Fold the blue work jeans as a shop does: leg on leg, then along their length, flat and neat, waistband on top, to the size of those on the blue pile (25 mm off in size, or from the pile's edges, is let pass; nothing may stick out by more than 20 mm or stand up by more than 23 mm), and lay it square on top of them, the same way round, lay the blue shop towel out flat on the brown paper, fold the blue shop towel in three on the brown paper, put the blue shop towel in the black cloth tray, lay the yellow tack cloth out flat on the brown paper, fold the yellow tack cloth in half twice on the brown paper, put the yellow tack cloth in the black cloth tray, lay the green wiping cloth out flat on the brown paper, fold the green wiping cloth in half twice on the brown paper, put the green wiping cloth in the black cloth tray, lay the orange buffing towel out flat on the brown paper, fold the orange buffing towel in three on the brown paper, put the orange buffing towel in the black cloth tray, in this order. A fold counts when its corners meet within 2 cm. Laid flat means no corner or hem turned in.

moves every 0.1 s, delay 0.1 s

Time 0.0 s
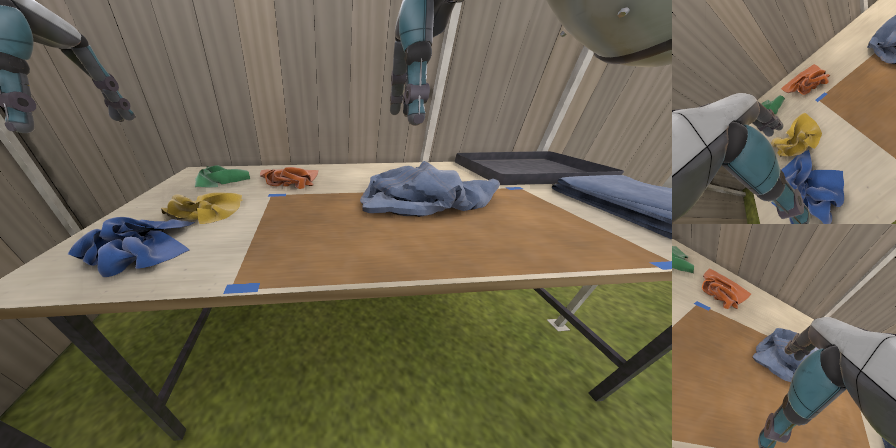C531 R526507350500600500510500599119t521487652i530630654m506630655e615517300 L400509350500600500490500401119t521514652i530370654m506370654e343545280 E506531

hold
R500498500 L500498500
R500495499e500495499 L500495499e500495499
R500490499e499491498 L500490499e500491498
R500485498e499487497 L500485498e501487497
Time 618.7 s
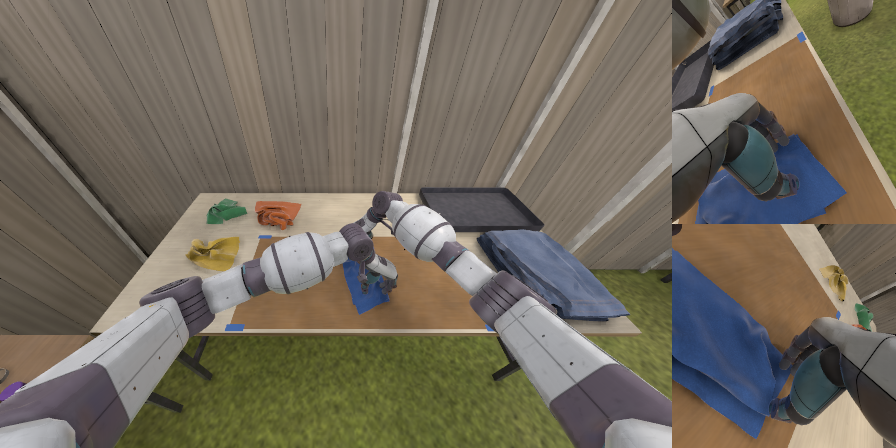C542 R522680418509596526402514484050t521523654i530593655m506593654e592616313 L534677361486599497403485482049t521477653i530408654m506408654e412620314 E500542

R502491504 L500510500
R503491504 L500510500
R503491504 L500510500
R503493504 L500509499
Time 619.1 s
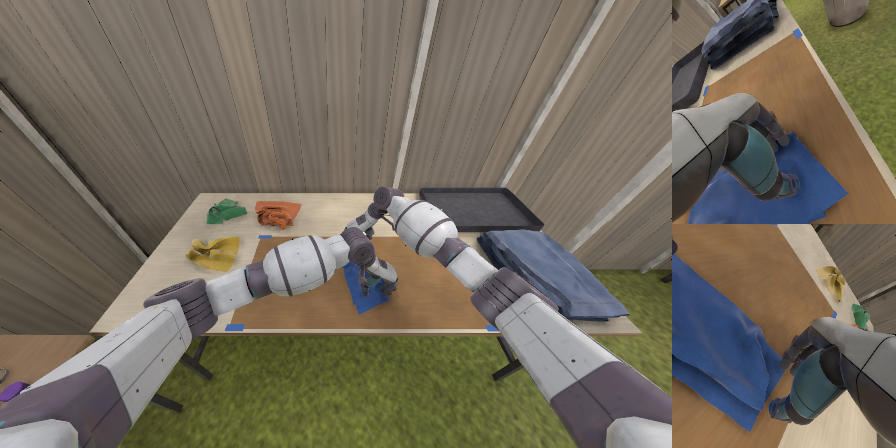C542 R523676419509596526402514484050t521523654i530593655m506593654e592614314 L534681361486599497403485483049t521477653i530408654m506408654e414621314 E500542

R502496503 L499506499
hold
Li500498501m500499500
hold
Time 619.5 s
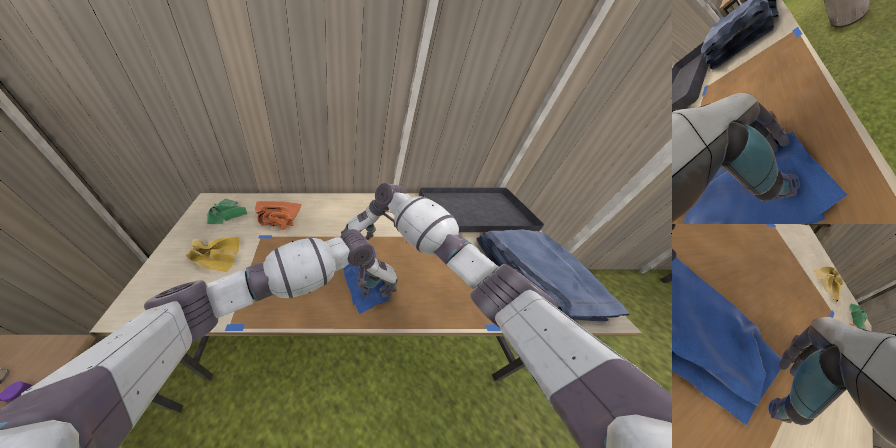C542 R524674421509596526402513484050t521523654i530593655m506593654e592613316 L534683362487599498402486483048t521477653i530408654m506408654e414622313 E500542

hold
hold
R500499501
R500498501 Li500497501
hold
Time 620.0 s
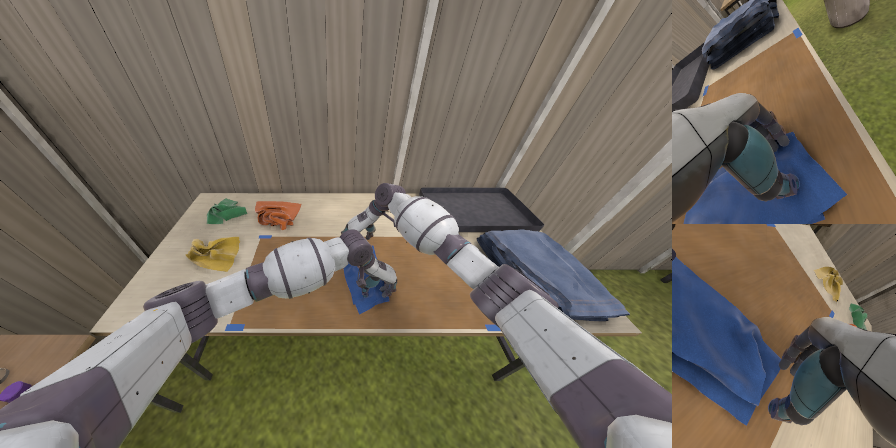C542 R524673421509596526402514484050t521523654i530593655m506593654e592613316 L534682362487599498402487483049t521477653i530408655m506407654e414622313 E500542

hold
Li500497500
hold
R498502497 Li501496500
R494504490
R492507485
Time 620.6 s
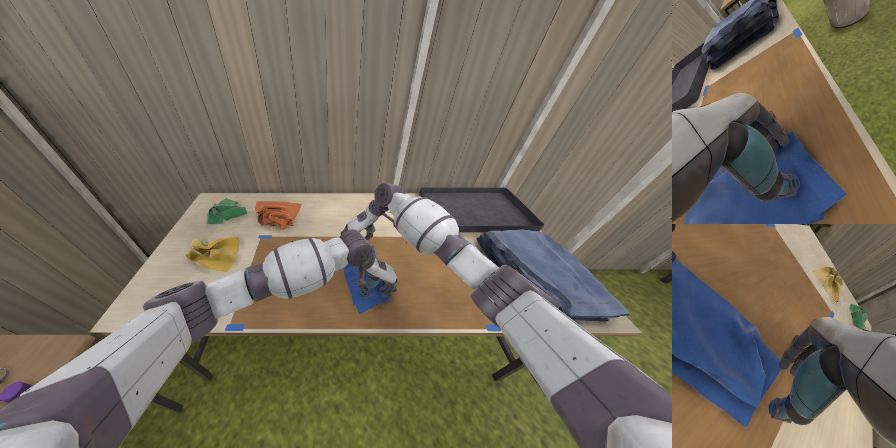C542 R523674420509596526402513484050t521523654i530593655m506593654e593613315 L534682362487599498402487483049t521477653i530408654m506407654e414622313 E500542

R491507484
R491508485e506505493
R491508485
R493508488
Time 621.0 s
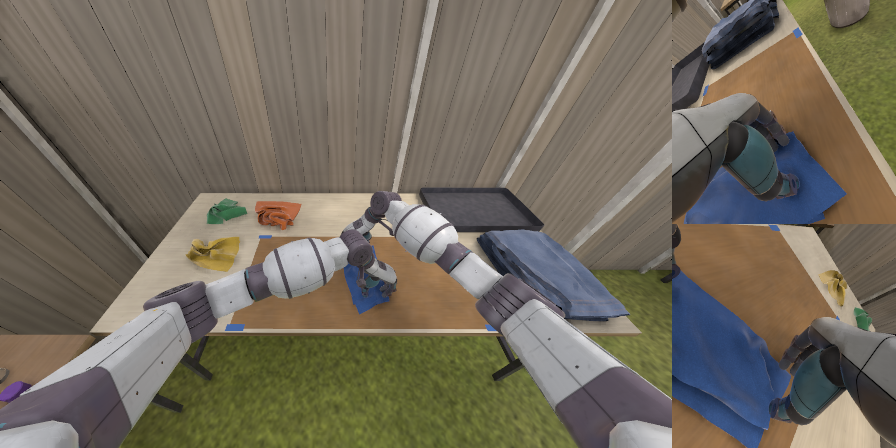C542 R519677413509596527402514484050t521523654i530593655m506593654e595616312 L534682362487599498402487483049t521477653i530408654m506407654e413622313 E500542

R497507494
R500506500 Li500496501
R501507501
R500507500
